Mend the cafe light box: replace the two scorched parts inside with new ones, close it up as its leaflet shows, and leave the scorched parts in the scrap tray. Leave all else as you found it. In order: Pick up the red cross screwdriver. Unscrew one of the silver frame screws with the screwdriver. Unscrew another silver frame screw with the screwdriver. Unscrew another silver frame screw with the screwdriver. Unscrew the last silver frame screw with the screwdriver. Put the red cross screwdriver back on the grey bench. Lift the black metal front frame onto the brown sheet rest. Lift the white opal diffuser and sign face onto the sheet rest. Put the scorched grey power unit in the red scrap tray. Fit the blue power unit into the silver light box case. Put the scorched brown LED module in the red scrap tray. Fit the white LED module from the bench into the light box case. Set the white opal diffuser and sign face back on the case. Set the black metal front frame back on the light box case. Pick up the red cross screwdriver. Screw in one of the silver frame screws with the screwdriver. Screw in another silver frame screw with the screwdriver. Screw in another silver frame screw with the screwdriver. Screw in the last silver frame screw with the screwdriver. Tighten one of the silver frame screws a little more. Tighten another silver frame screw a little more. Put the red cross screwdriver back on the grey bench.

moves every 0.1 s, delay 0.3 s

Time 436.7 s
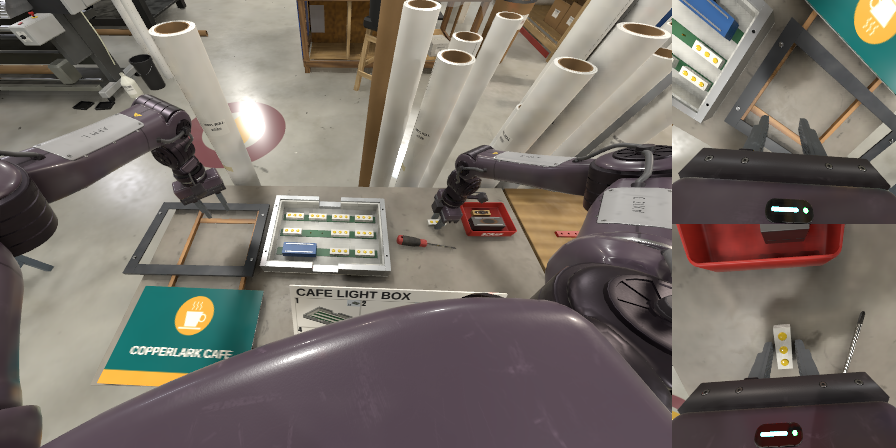C558 R591675363500600500503500400021e606560304 L411639349505599491414500448042e405548284 E483557

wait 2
R499494499
R499489499
R499482499
R498476498
R496470498e504488497
R490467499
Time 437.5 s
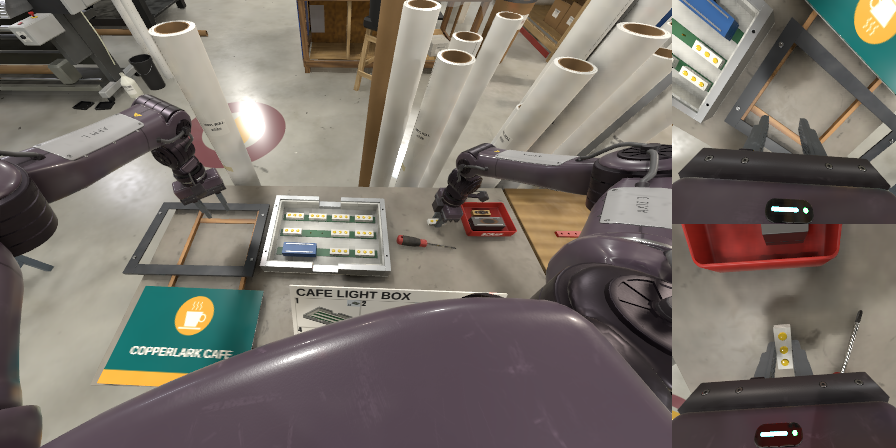C558 R591672363500600500503500400021e608559303 L411639349505599491414500448042e405548284 E483557

R477468497
R464473494
R457481494
R454488495500501500500
R454493494
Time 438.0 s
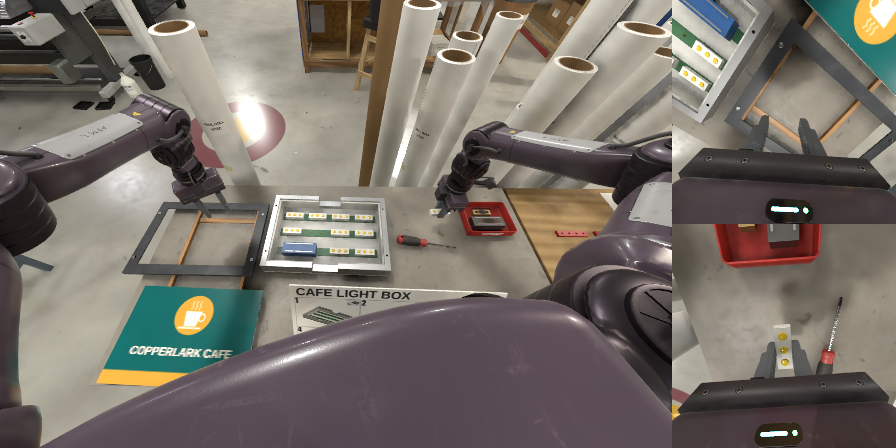C558 R584656362500600500502500400021e610553301 L411639349505599491414500448042e405548284 E483557

R454495493500501500500e481498519
R454496493500501501500 Le504503503
R453497493500501501500e477500521
R453499492
R452497494500501500500
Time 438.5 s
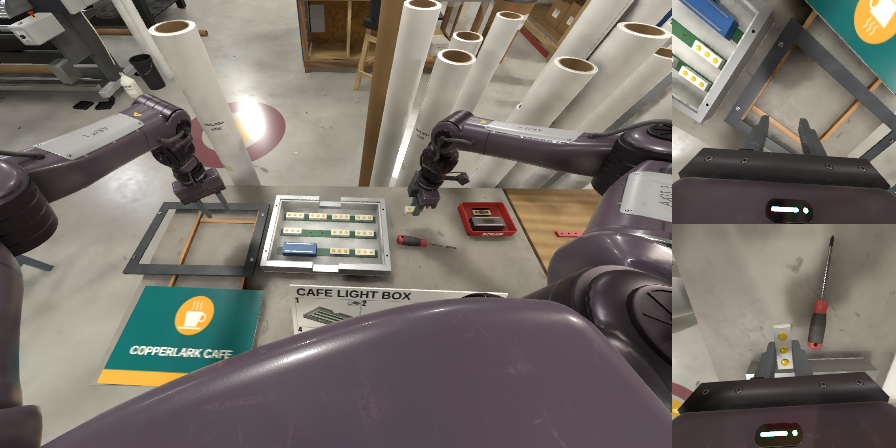C558 R556651359500600500501500400021e603554308 L411640350505599491414500448042e406548284 E483557

R453500492500501500500
R453498494
R453499494500501501500e465502519
R453501494
R453502494500501500500
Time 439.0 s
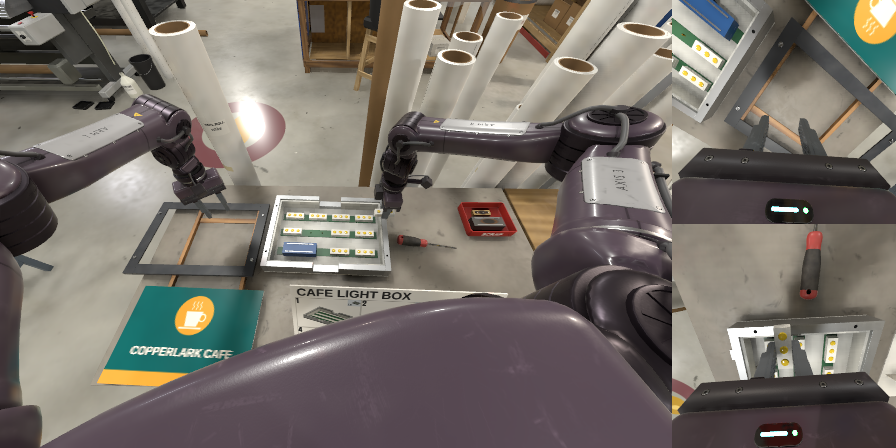C558 R534651356500600500499500400021e589554319 L411639349505599491414500448042e406548284 E483557

R453503494500501500500
R453503493501501500500
R454503492501501500500
R455506492
R457510493e456507504
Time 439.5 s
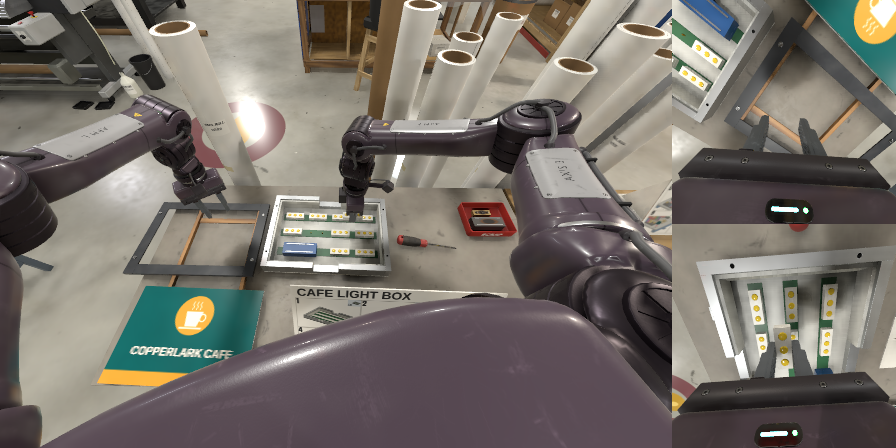C558 R508652354500600499497499400021e569557326 L411640349505599491414500448042e406548284 E483557

R464516494
R473519497
R485521498500501501500
R496522498
R501517499
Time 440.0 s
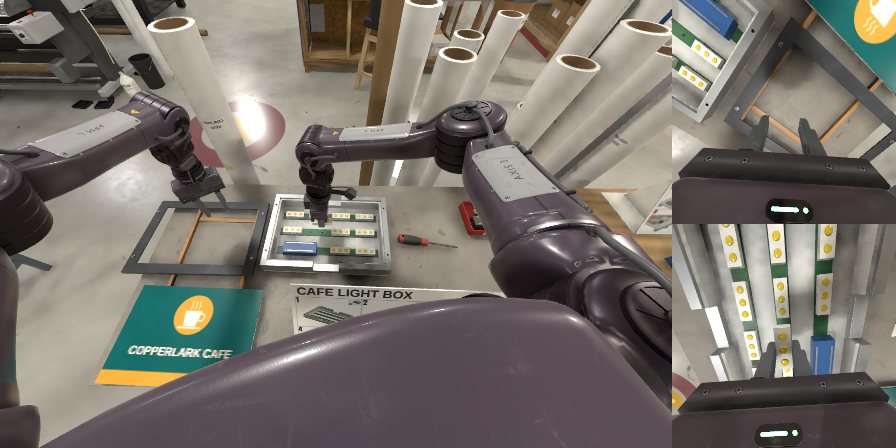C558 R484658351500600500496500400021e549560327 L411638349505599491415500448042e406547284 E483557

R501510499
R501504499
R501501499
hold
hold
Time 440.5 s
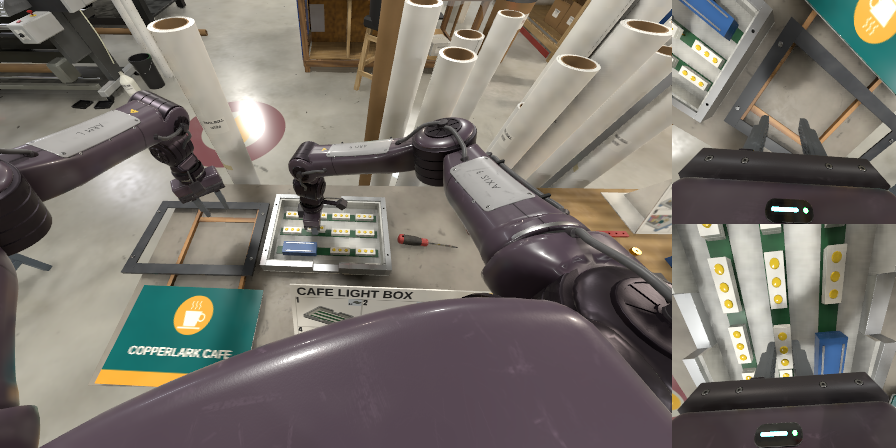C558 R482666350499600500496500400021e546565326 L411638349505599491414500448042e405547283 E483557

hold
hold
hold
R502499499
R503499499
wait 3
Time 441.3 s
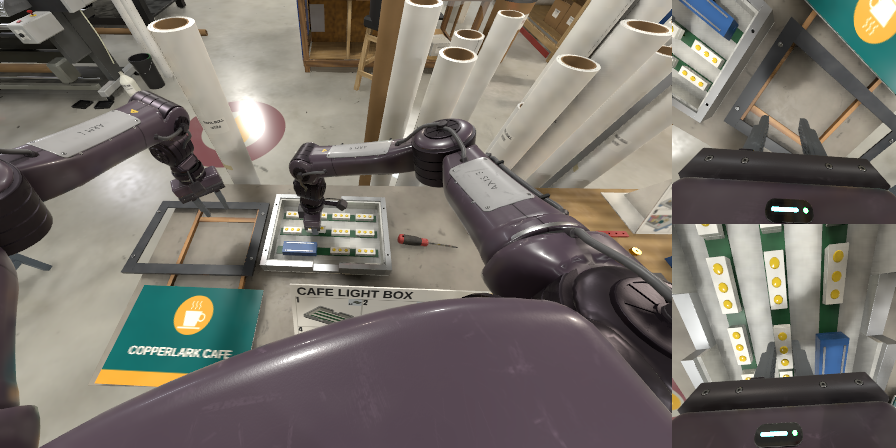C558 R483666351499600500496500400021e546565327 L411638349505599491414500448042e406547284 E483557

R500501499
R500503500
R500504499
R500504499
R501504499
R501503499
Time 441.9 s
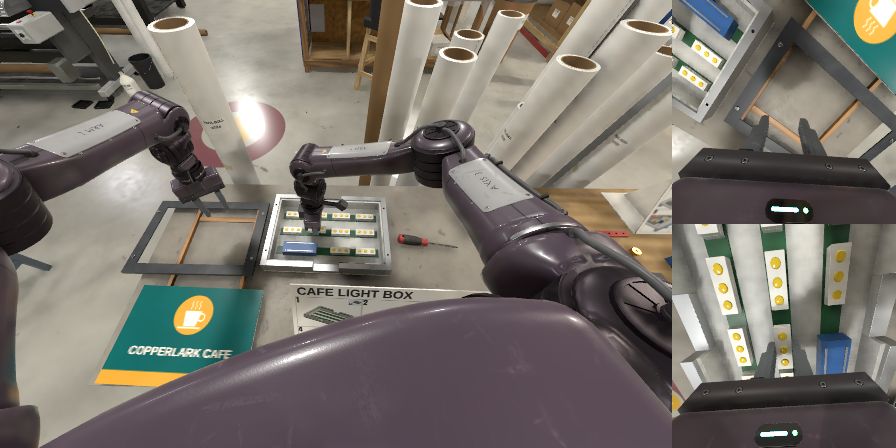C558 R482668351499600500496500400021e545566326 L411638349505599491414500448042e406547284 E483557

R501502499
R500502499
R500502499
R501501499
R501501499
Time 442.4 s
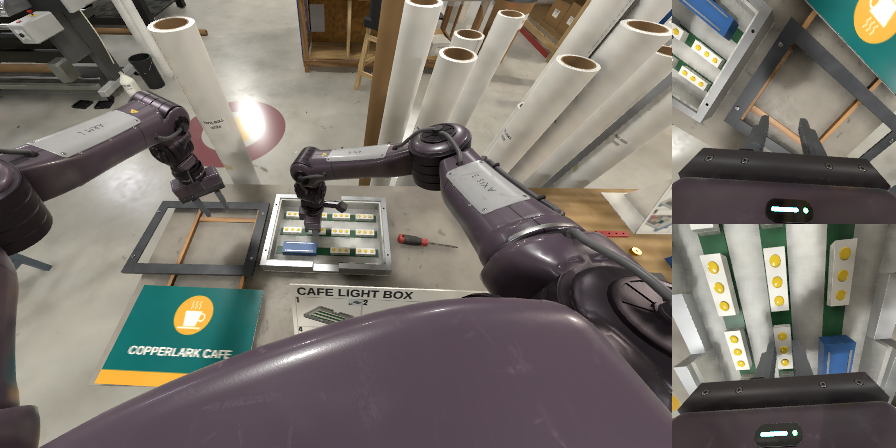C558 R482670351499600500496500400021e545567326 L411638349505599491414500448042e406547284 E483557

R501502499
R501502499
R501501499
R501502500
R501503500
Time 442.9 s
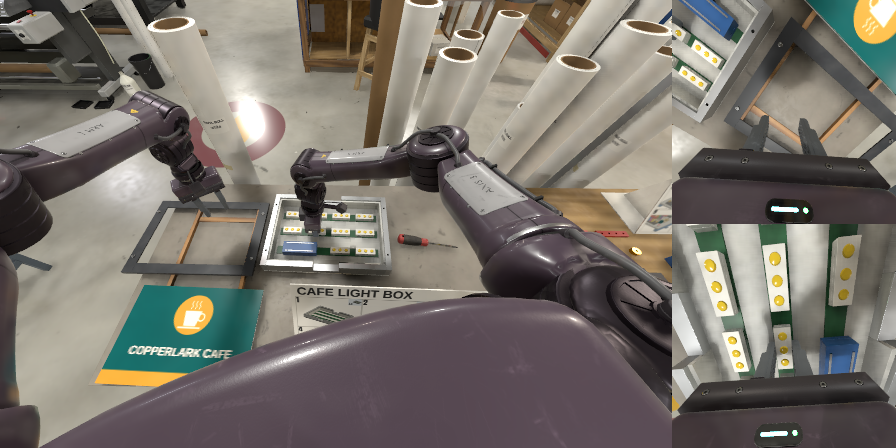C558 R482671351500600500496500400021e544568326 L411638349505599491414500448042e406547284 E483557

hold
hold
hold
R501501500
R501500500500500500515
R501499500500500500512
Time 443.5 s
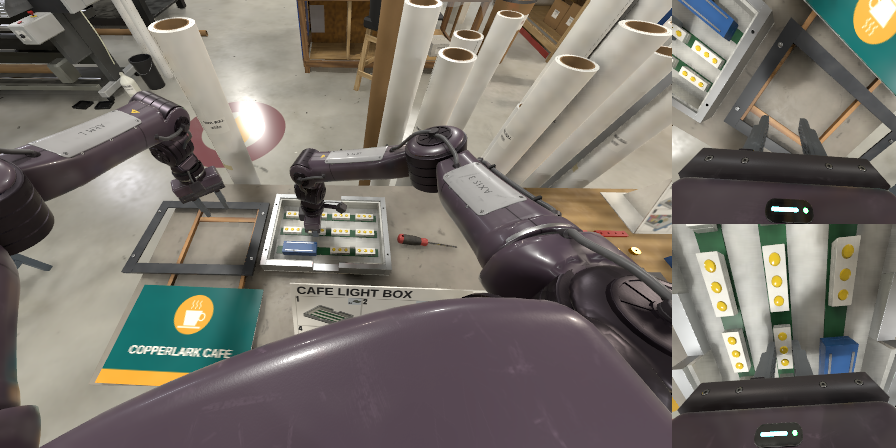C558 R482671351500600500496500400021e544568326 L411638350505599491414500448042e406547284 E483557

hold
hold
hold
hold
hold
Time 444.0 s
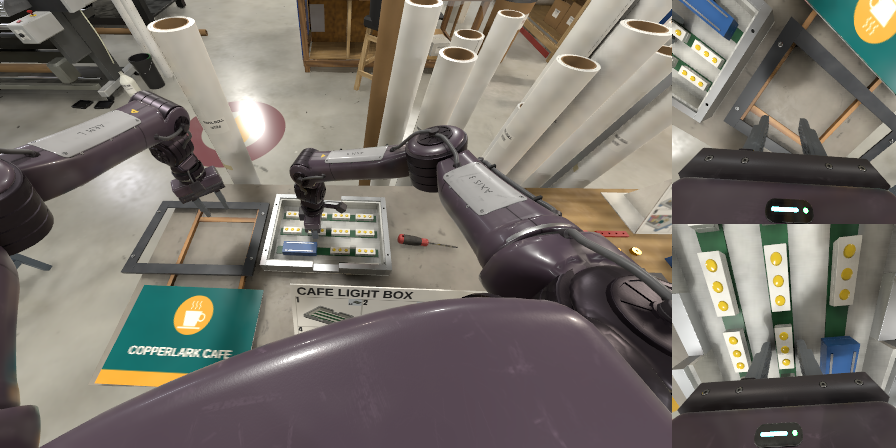C558 R482671351500600499496499400033e544568326 L411638349505599491414500448042e406547283 E483557

hold
R501494499
R501488499
R500480498
R500474496e502485502
R499469492
